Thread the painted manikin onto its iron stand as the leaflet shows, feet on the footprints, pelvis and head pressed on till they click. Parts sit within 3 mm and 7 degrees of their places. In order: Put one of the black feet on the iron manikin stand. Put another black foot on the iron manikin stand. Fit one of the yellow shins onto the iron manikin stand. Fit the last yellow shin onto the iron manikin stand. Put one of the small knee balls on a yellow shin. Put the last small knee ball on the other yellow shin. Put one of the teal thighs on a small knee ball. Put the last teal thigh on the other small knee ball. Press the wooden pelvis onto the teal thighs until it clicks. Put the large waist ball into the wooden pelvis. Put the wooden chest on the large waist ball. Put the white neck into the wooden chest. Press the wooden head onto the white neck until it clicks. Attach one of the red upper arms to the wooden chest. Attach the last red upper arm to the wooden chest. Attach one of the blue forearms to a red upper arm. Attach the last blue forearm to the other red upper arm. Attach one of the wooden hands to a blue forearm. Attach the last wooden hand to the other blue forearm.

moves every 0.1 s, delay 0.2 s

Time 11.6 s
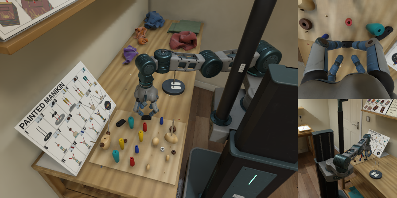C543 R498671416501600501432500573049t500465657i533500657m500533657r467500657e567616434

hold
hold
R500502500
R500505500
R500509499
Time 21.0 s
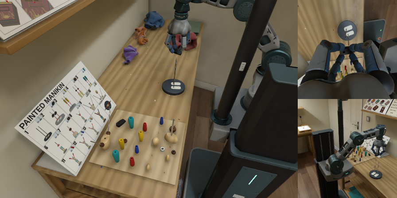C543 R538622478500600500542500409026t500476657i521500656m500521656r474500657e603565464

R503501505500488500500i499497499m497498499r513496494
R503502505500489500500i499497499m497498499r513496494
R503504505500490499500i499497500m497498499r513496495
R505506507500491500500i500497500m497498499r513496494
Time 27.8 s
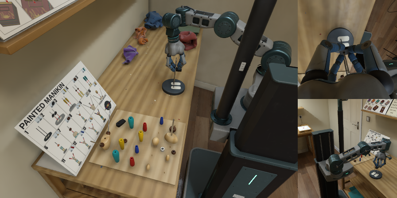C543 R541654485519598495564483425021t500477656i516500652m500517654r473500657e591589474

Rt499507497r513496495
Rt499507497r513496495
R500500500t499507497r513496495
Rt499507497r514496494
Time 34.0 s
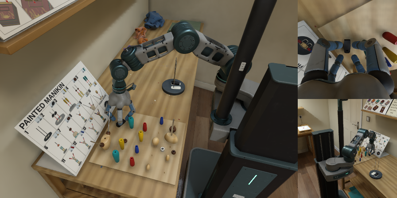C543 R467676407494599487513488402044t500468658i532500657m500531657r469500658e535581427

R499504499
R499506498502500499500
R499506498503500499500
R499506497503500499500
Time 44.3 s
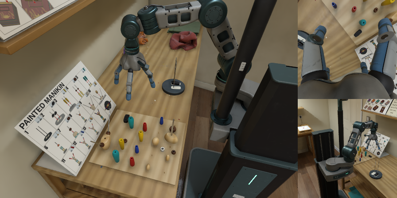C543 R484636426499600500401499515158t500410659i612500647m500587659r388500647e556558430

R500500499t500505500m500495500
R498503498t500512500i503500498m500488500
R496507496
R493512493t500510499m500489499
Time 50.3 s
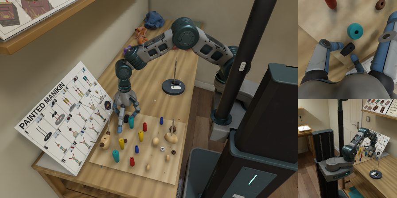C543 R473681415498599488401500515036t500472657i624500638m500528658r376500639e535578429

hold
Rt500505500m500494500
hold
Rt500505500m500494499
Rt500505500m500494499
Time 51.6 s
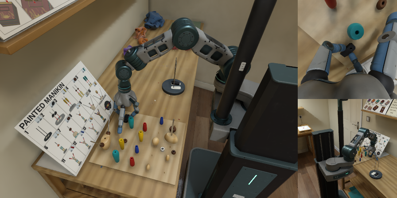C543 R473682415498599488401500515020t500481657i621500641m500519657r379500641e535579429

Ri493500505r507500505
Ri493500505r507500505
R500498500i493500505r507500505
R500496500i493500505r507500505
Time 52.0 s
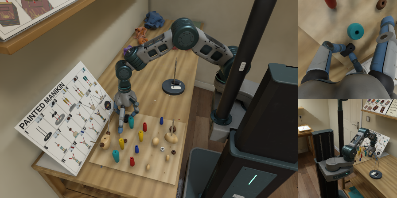C543 R473682415498599488401500515020t500481657i613500647m500519657r387500647e535579429

R500494499
R501492499i498500501r504500502
R501491500i501500499r501500500
R501491501
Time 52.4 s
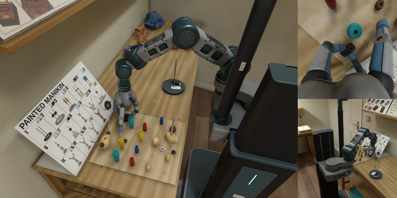C543 R473680415498599488401500515020t500481657i606500652m500519657r394500652e535578429

R500491501i499500500r502500501
R500491500
R499493500i496500502
R499496500
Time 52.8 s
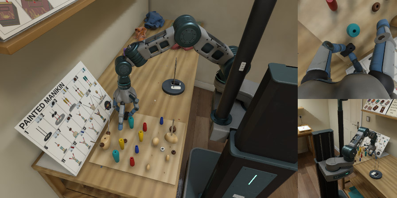C543 R473675415498599488401500515020t500481657i606500652m500519657r397500653e537576429

R500498500
R500499499
hold
hold
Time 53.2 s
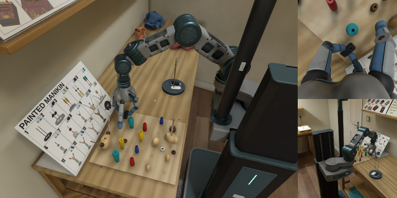C543 R473674415498599488401500515020t500481657i603500653m500519657r398500654e537576429

R500496500
R501492500
R501487501
R502483501
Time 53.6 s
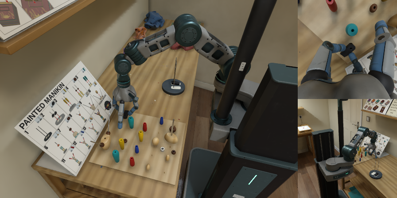C543 R473673415498599488401500515020t500481657i603500653m500519657r398500654e537575429

R503478502
R504474503
R505473504500501500500
R506474505500502500500
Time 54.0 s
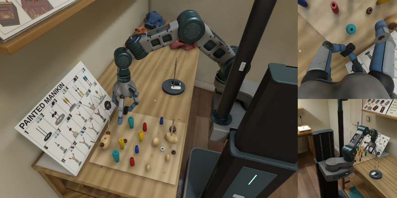C543 R474664416498599488401500515020t500481657i603500653m500519657r398500654e541571430

R508477507500505499500
R510479509501509499500
R513476512501511500500
R516472513500512500500
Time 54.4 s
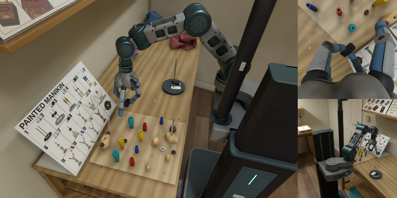C543 R476655418497599488402500520020t500481657i603500653m500519657r398500654e545567431

R518467516500514499500
R518465519500515499500
R521465521500515499500
R525467524501516499500
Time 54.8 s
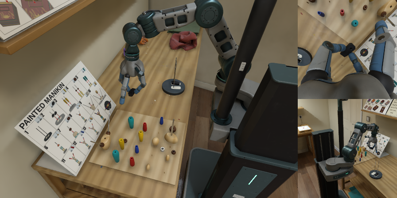C543 R483642424495599490408500539020t500481657i603500653m500519657r398500654e554559434

R528469526501516499500
R529472526500516499500
R527480524500516499500
R524487521500516500500
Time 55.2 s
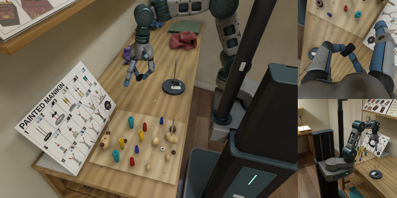C543 R495627436493599492421499561020t500481657i603500653m500519657r398500654e570551439

R523492519500517500500
R525494520500517500500
R526497522500517500500
R527499522500517500500
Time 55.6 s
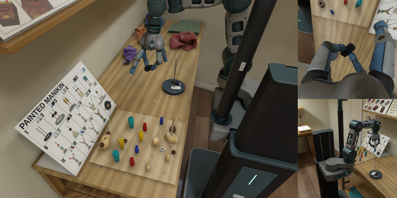C543 R504623444491599493436499577020t500481657i603500653m500519657r398500654e579549440

R529501523500517500500
R531501523500516500500
R531500524500516500500t500504499i499500501m500491496
R531499525500517500500
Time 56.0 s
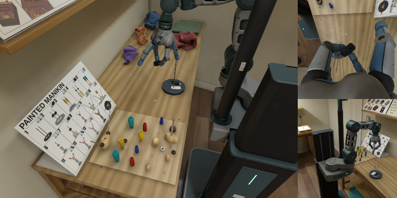C543 R516623454489599496457499591020t500481657i603500653m500519657r398500654e591547442

R531499524500517500500
R530500523499516500500
R527501520499515500500
R523501518500513499500
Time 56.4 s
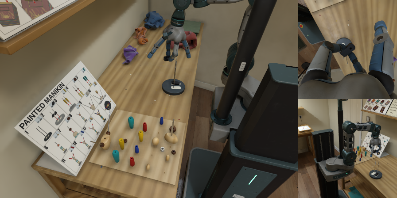C543 R528623464487599498481499598019t500480658i602500654m500518657r398500654e603546442

R518501513500512499500
R514503509500510500500
R512505509500508500500
R512508508500506500500
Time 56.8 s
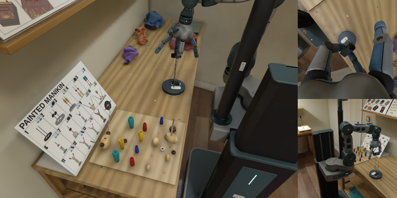C543 R537624471487599500500500600019t500480658i602500654m500518657r398500654e610546442

R509512507
R506515505
R503513503
R500509501
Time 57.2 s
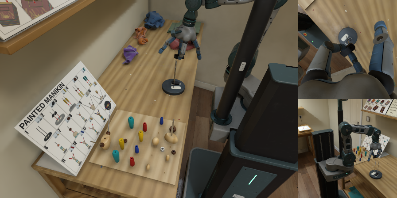C543 R542628474487599501507500600019t500480658i602500654m500518657r398500654e613546441

R500505500
hold
hold
hold
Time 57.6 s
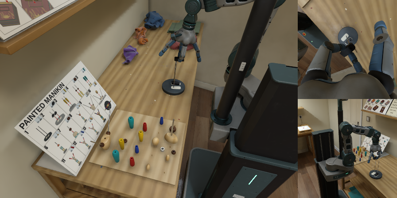C543 R542631475487599501507500600019t500480658i602500654m500518657r398500654e612546442

R500501500t500506498i501500499m500493497
R500503500
R501504500
R501503500
R501503500
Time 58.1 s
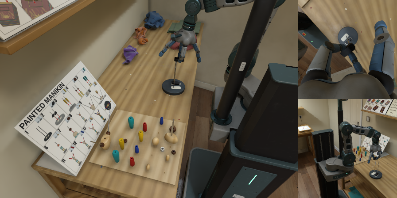C543 R542632475487599501507500600019t500480658i603500653m500518657r398500654e612546442

R501504500
R500505500
R500505500
R500506500
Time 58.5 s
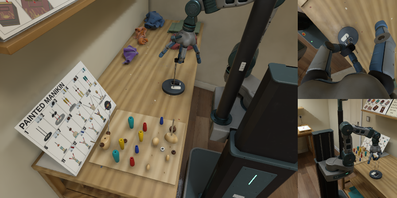C543 R542634475487599501507500600019t500480658i603500653m500519657r398500654e611546443

R499507500
R499508500
R500508500
R501507500
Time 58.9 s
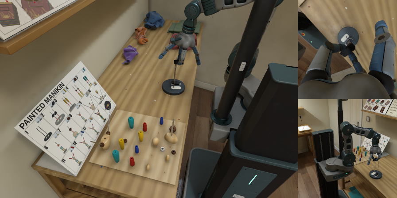C543 R542637475487599501507500600019t500480658i603500653m500519657r398500654e610546443

R501505500
hold
hold
hold
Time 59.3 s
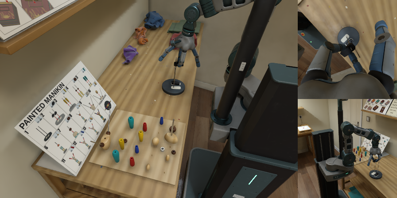C543 R542639475487599501507500600019t500480658i603500653m500519657r398500654e609546444

R500502500
R500506500
R500510500
R500514500
R499518500
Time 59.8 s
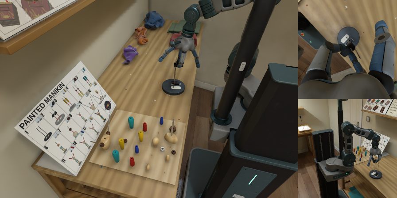C543 R542641475487599501507500600019t500480658i603500653m500519657r398500654e609546444

R499521499
R500522499
R501521499
R501519499
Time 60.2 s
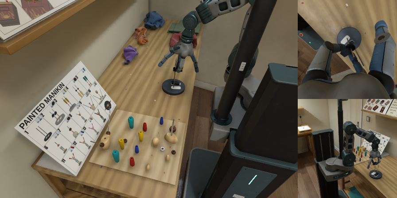C543 R542649475487599501507500600019t500481658i603500653m500519657r398500654e605546446

R500516499
R500511500
R500507500
hold
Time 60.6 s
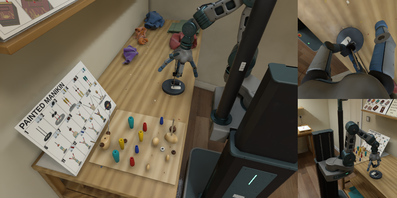C543 R542657475487599501507500600019t500481658i603500653m500519657r398500654e600547449

R501501500
hold
hold
Rt500503498i499500500m500494497
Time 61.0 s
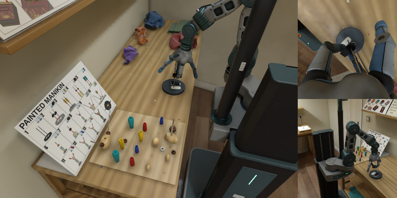C543 R542658475487599501507500600019t500481658i603500653m500519657r398500654e599547449

Rt500501499m500498499
Rt500499500i501500500m500501500
Rt500497500i501500500m500503500
Rt500495500m500505500
Rt500492500i510500494m500509500r489500494
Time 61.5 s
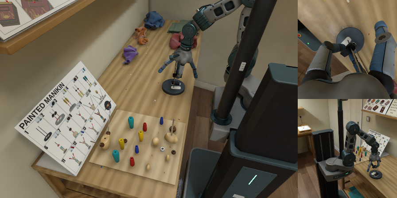C543 R542658475487599501507500600021t500480658i602500653m500520658r398500654e599547449

Rt500494500i514500491m500506500r486500491
Rt500497500i514500490r486500490
Ri511500492r491500493
Ri508500493r494500495
